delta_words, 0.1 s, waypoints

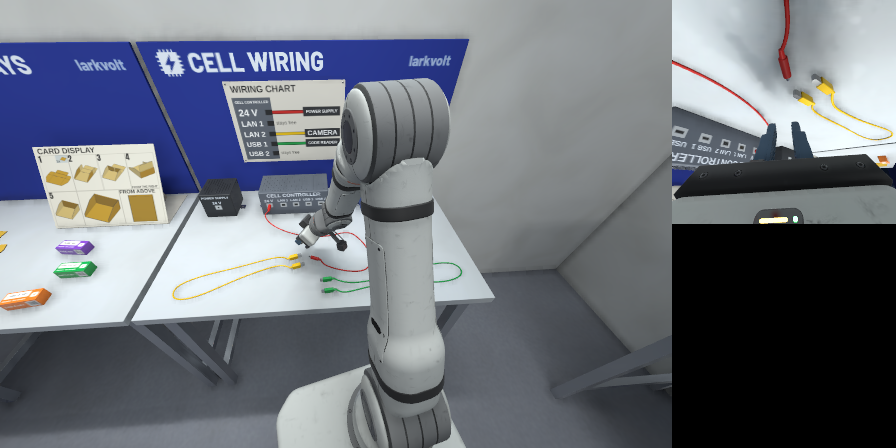R -114 578 556, -52 78 35, -48 7 -87, 21. Base. Head -16 43. Camera 654, 0 68 73, 100 0 0

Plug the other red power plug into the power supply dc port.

R right 26 down 10 near 15 tipnear 2 ccw 4 tipleft 1 open 3 B501500500 E505500
